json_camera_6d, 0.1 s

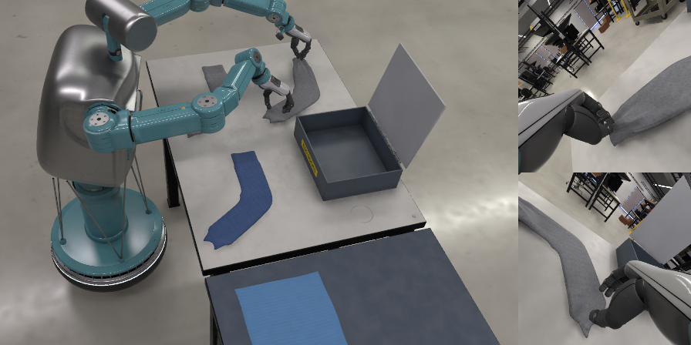R 62 -228 1994, -5 66 75, 99 13 -5, 38, tips 15 21 124, 21 73 126, 4 73 126. L 152 -448 2204, -6 66 75, -98 11 -18, 0, tips 16 -46 122, 23 -55 126, 4 -53 124. Base. Camera 1379, 6 -66 -75
{"right": {"position": [0.062, -0.228, 1.994], "rotation": [0.126, -0.736, 0.665, 0.991, 0.128, -0.046], "gripper": 0.038, "thumb": [0.015, 0.021, 0.124], "index": [0.021, 0.073, 0.126], "middle": [0.004, 0.073, 0.126]}, "left": {"position": [0.152, -0.448, 2.204], "rotation": [0.203, 0.741, -0.640, -0.977, 0.110, -0.182], "gripper": 0.000, "thumb": [0.016, -0.046, 0.122], "index": [0.023, -0.055, 0.126], "middle": [0.004, -0.053, 0.124]}, "base": [0.000, 0.000, 0.000]}

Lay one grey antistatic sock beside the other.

{"right": {"position": [0.060, -0.226, 1.995], "rotation": [0.279, -0.706, 0.651, 0.959, 0.241, -0.150], "gripper": 0.046, "thumb": [0.015, 0.018, 0.124], "index": [0.021, 0.076, 0.126], "middle": [0.004, 0.076, 0.126]}, "left": {"position": [0.153, -0.448, 2.204], "rotation": [0.203, 0.741, -0.640, -0.977, 0.110, -0.182], "gripper": 0.000, "thumb": [0.019, -0.067, 0.110], "index": [0.019, -0.034, 0.116], "middle": [0.005, -0.045, 0.120]}, "base": [0.000, 0.000, 0.000]}
